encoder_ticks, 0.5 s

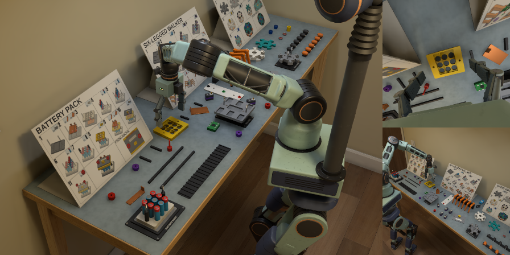R joints -25 61 -64 100 62 63 -40, 516 -150 63, 0 1 -100, -36 -93 0, 125. Torso joints 404. Base. Camera 46 1272 1173, 21 -76 -61, -96 -27 1
1760,2740,1322,3183,2755,2762,1596,125,404,0,0,2048

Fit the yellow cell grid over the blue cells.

1777,2788,1367,3185,2806,2713,1572,125,404,0,0,2048
